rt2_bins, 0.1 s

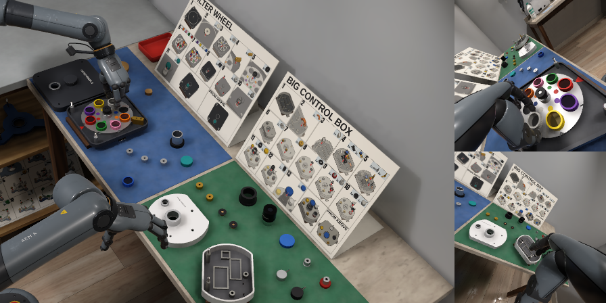R 465 -317 1073, 0 0 -100, 100 0 0, 96, tips 17 -13 122, 29 106 123, 6 107 125, -18 107 121. L 566 322 907, 0 0 -100, -37 93 0, 21, tips 16 -20 124, 26 -70 125, 6 -45 63, -14 -43 56. Base. Camera 291 -1117 2180, 30 64 -71, 93 -35 8

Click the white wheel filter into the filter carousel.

0 128 128 128 128 128 128 0 128 128 128 128 128 128 128 128 128 128 128 128 128 128 128 128 128 128 192 128 126 128 128 127 128 128 128 128 128 128 128 128 128 128
